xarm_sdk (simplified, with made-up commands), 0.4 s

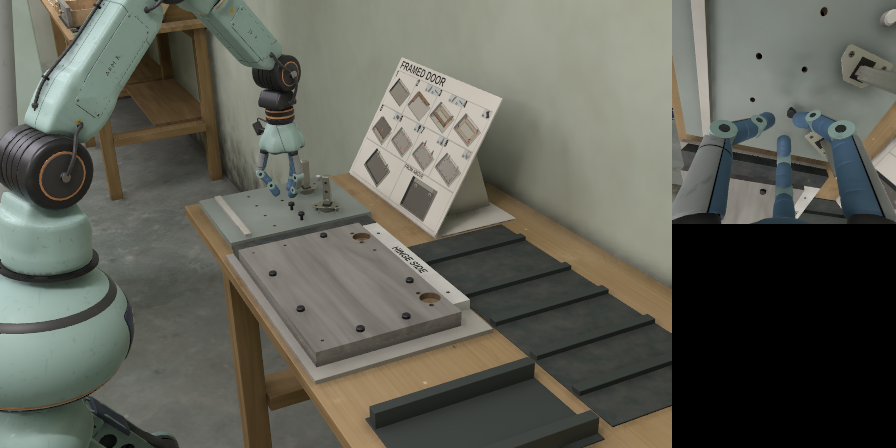R 444 205 53, -1 -1 -100, 97 -26 0, 25, tips 0 -20 147, 18 10 147, -18 10 146. Base. Camera -71 -1340 699, 34 84 -41, 92 -40 -5
arm.set_servo_cartesian([444.1, 205.1, 52.7, -179.7, 0.4, 74.8])
arm.set_gripper_position(149)
arm.move_thumb(0.0, -20.4, 146.8)
arm.move_index(17.7, 10.0, 146.8)
arm.move_middle(-17.9, 10.2, 146.5)
base.move(0.0, 0.0, 0.0)

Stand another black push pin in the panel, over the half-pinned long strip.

arm.set_servo_cartesian([455.7, 208.7, 33.1, -179.9, 0.1, 75.0])
arm.set_gripper_position(148)
arm.move_thumb(0.0, -20.5, 146.8)
arm.move_index(17.6, 9.7, 146.8)
arm.move_middle(-17.6, 9.9, 146.5)
